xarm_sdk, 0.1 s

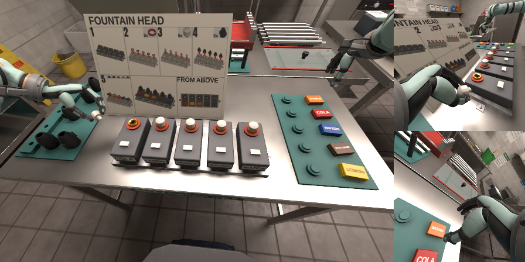R 678 -370 116, 0 0 -100, 96 -26 0, 59, tips 13 3 105, 18 75 105, 4 75 105. L 486 319 104, -32 -53 -79, -82 57 -6, 19, tips 12 -21 104, 18 -53 105, 3 -52 106. Base. Head 5 37. Camera 226 8 404, 59 7 -81, 9 -100 -3
right.set_servo_cartesian([677.9, -369.9, 116.5, 179.9, 0.1, 74.6])
right.set_gripper_position(624)
right.move_thumb(12.7, 3.3, 104.8)
right.move_index(18.1, 75.1, 105.5)
right.move_middle(3.8, 75.0, 105.3)
left.set_servo_cartesian([485.6, 318.6, 103.8, -175.8, -37.9, -127.7])
left.set_gripper_position(197)
left.move_thumb(12.5, -21.4, 104.3)
left.move_index(17.8, -52.8, 105.4)
left.move_middle(3.4, -52.5, 105.8)
base.move(0.0, 0.0, 0.0)
head.move(5.2, 37.1)

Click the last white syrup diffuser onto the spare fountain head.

right.set_servo_cartesian([678.2, -370.0, 116.0, 179.9, 0.2, 74.6])
right.set_gripper_position(625)
right.move_thumb(12.8, 3.0, 104.7)
right.move_index(18.0, 75.3, 105.5)
right.move_middle(3.8, 74.9, 105.3)
left.set_servo_cartesian([485.8, 307.5, 105.3, -180.0, -27.8, -122.4])
left.set_gripper_position(38)
left.move_thumb(13.6, -32.1, 101.6)
left.move_index(17.3, -45.5, 103.3)
left.move_middle(3.6, -48.5, 103.5)
base.move(0.1, -0.2, 0.0)
